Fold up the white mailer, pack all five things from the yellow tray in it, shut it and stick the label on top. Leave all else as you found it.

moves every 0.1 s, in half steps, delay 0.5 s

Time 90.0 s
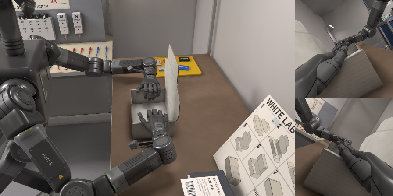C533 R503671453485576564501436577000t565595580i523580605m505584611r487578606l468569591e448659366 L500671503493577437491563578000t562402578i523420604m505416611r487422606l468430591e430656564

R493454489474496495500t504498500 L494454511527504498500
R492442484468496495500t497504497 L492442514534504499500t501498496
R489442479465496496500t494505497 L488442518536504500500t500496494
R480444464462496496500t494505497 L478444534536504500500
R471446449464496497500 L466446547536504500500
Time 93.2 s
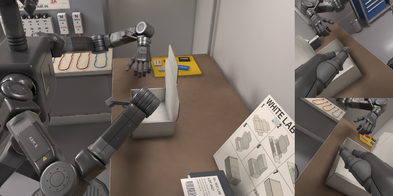C533 R488648438489598514500486599000t565595580i523580605m505584611r487578606l468569591e444633361 L490647526489598487504514599000t565405580i523420604m505416611r487422606l468431591e436633589

B502552458
B502544464
B501534472
L498498493500500500500 B500523481
B500512490
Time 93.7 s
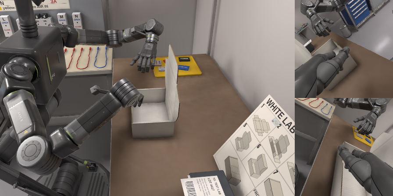C533 R478648454492598516520486597000t565595580i523580605m505584611r487578606l468569591e417633389 L498648540486598489524514596000t565405580i523420604m505416611r487422606l468431591e460633612

hold
hold
hold
hold
hold
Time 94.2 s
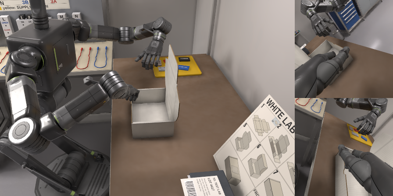C533 R474648463494598516531486594000t565595580i523580605m505584611r487578606l468569591e407633403 L503648546485598490534514593000t565405580i523420604m505416611r487422606l468431591e471633621

Lt503503502i500499503m500501500
Lt512525517i498493513m500512497r500505498l500501500
Lt504556535i495484519m500527488r500520492l502509497
Lt474583542i494480515m500534475r502533475l506522489
Lt446584529i494484506m501528468r503531467l509527475
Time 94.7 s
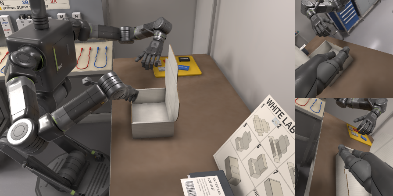C533 R474648462494598517531486594000t565595580i523580605m505584611r487578606l468569591e407633403 L503648545485598491534514593000t565405580i523420604m505416611r487422606l468431591e471633621

Lt447558511r503519474l506521475
Lt470529500i498497500r501506486l506510481
Lt491512497m501502495r500501494l505501491
Lt494505498r500500495l502500495
Lt495502499
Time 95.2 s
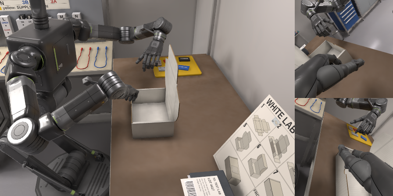C533 R474648462494598517531486594000t565595580i523580605m505584611r487578606l468569591e407633403 L503648546485598490534514593030t561468620i518400624m505447594r488448590l472446585e471633621

R498498496 L501498506t496499500i500502500l501500499
R499498479 L508496519502496497500
R501498457 L518496535505490494500t499495501i499503501
R502498436 L529496554507486491500i499503501
R502498420 L536498567509482489500t500493501i500507501
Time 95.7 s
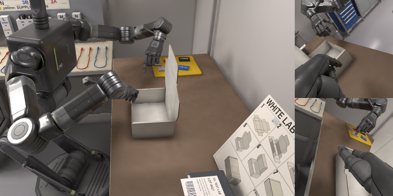C533 R474648462494598517531486594000t565595580i523580605m505584611r487578606l468569591e407633403 L503648546485598490534514593072t518512623i516394624m506456574r490459568l478461560e471633621

R504496408 L543498578511480486500t500493502i500509502r500500499
R503498406 L547500583511480486500t500498500i500501500
R504498411 L549502587507480491500t500496500i500504500
R504498427 L549506587505480494500t500494499i500507498
R503498448 L550510585502478497500t500492497i500508497
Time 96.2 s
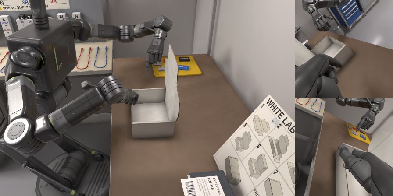C533 R474648451494598517531486594000t565595580i523580605m505584611r487578606l468569591e404632401 L508647554491599494528509596065t515507624i515398625m507457574r490460567l479461560e468631627

R499498469 L547510583498480499500t500496499e488488518
R498496486 L541510573498482499500t500496496i500505493e492488514
L534508560500484497500t500496493i500505492
L525508543501490498500
L516504528500494500500t500496494i500500498
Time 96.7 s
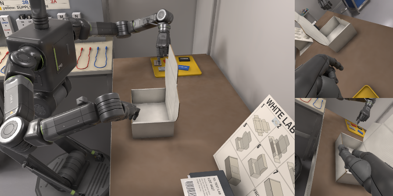C533 R476648429494598517531485594000t565595580i523580605m505584611r487578606l468569591e403630400 L521649577500600500509500600051t515499625i515409625m507457574r490460566l479461560e464628635

L506500512t498499499i500499500
Lt499499498i500500499
hold
L497498500
hold
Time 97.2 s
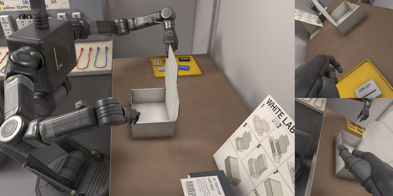C533 R476647426494598517531486594000t565595580i523580605m505584611r487578606l468569591e403629400 L531651592500600499496501600040t515492617i515417616m507457574r490460566l479461560e463626636

hold
R498498499
hold
hold
L493514499
L487532500
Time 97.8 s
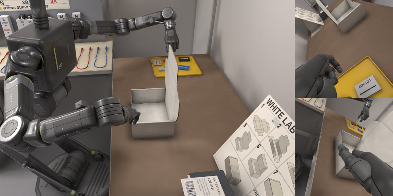C533 R476647426494598517531486594000t565595580i523580605m505584611r487578606l468569591e403629400 L532652593500600498495502600038t515490614i515417615m507457574r490460566l479461560e463626636

L482552501
L480566502500498500500
L483572502
L487568500
L493552499
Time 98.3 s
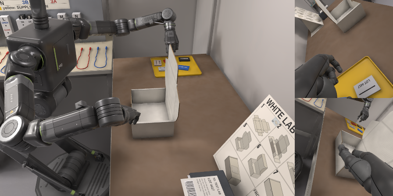C533 R476647426494598517531486594000t565595580i523580605m505584611r487578606l468569591e403629400 L531654593500600499495501600038t515490614i515417615m507457574r490460566l479461560e463626637

L497536500t501497496i500503496
L499522502t502492492i501508493
L497514500t502488493i502512494
L497510500t502490496i502510497
L497508500t500498499i500503499
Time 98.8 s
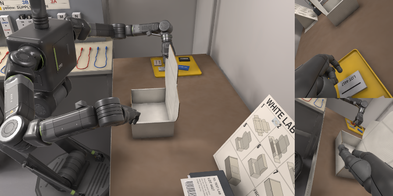C533 R476647426494598517531486594000t565595580i523580605m505584611r487578606l468569591e403629400 L527673593500600499494501600038t515490614i515417615m507457574r490460566l479461560e457634640

Lt500497498i500503498m500500498r500500498l500500498
L499506502t500497499m500500497r500500497
Lm500500497l501500497
Lm500500497r500500497
L498504499t500497500i501505500m500500497r500500497l501499498
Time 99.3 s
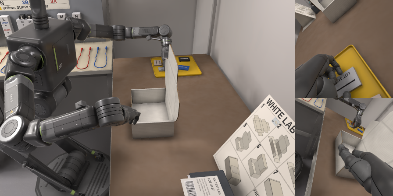C533 R476647426494598517531486594000t565595580i523580605m505584611r487578606l468569591e403629400 L527677593500600498494502600025t517481607i517426608m507457574r490460566l479461560e456636640

Lm500500497l500500498
Li501505499m500500497r500500497l500500498
Lt500495499m500500497l500500498
L497502500
L497490500m500500497r500499498l500499498
L497472500e503484505
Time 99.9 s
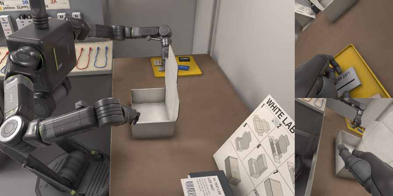C533 R476647426494598517531486594000t565595580i523580605m505584611r487578606l468569591e403629400 L527677593500600498494502600025t516481606i516426607m507456570r490460562l479461556e456636640

L500446500t500494499i501507499m500499498r500499498l500499498
L497424500
L497406495
L498396486m500499499r499499499l500499499
L501400460502500501500
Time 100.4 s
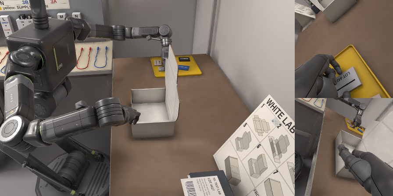C533 R476648426494598517531486594000t565595580i523580605m505584611r487578606l468569591e403629400 L527675593500600499494501600025t517481607i517426607m507456565r490459558l479460553e456635640

L502414436
L501430414r500499499
L499440402e539478454
R497498500 L487454398501500498500e532482459
L471466401
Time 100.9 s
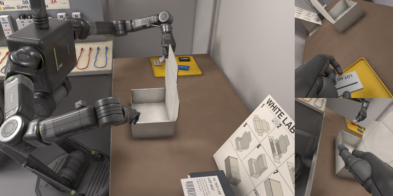C533 R476647426494598517531486594000t565595580i523580605m505584611r487578606l468569591e403629400 L527654591500600499494501600025t517481607i517426608m507455563r490458557l478459551e459629640

L450480405
L435490411
L425502418
L421508420
L427512414
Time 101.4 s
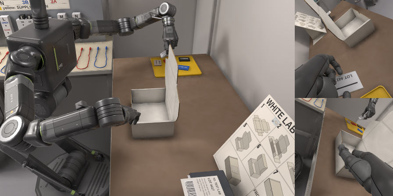C533 R476648426494598517531486594000t565595580i523580605m505584611r487578606l468569591e403629400 L525638564500600500494500600025t516481607i517426608m507455563r490457556l478458551e470623627

L440512409e518508461
L455512398e526504444
L471510395
L484510391
L494508391
